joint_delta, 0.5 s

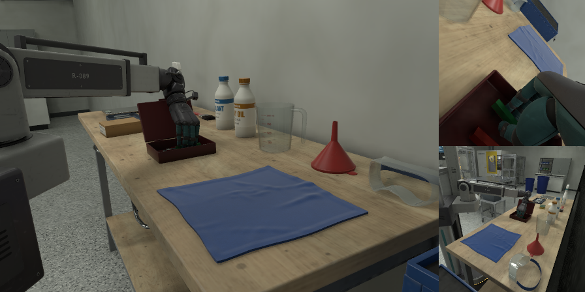R joints 11 83 113 -32 -105 115, 554 -201 28, -6 4 -100, -64 -77 1, 12, tips 17 34 122, 21 63 123, 4 60 123, -12 57 119, -28 57 107. Torso joints 697. Camera -396 -612 311, 91 30 -27, 30 -95 -4

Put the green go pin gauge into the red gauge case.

R500492502502507507488t501521490i499487496m501492497r500497499l500500500
